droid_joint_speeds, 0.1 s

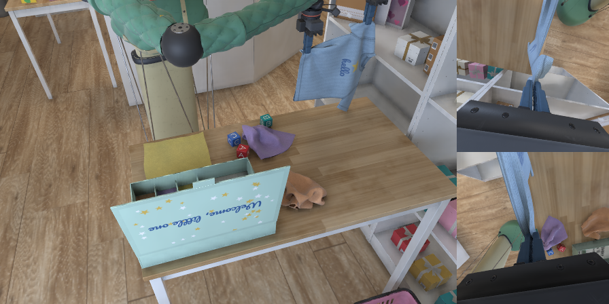R joints 84 -12 -88 94 -96 94 25, 501 403 330, 0 0 -100, 99 -16 0, 4. L joints -4 72 24 119 82 -115 -76, 535 630 400, 0 0 -100, -99 15 0, 4. Torso joints 836. Base. Camera 1492 -335 962, -67 28 -68, 42 91 -4

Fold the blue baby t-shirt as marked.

[-0.03, 0.04, -0.04, -0.08, -0.04, -0.04, -0.12, 1.00, -0.30, -0.04, 0.23, 0.07, -0.18, 0.60, -0.08, 0.94, 0.001, 0.000, 0.000, 0.00]
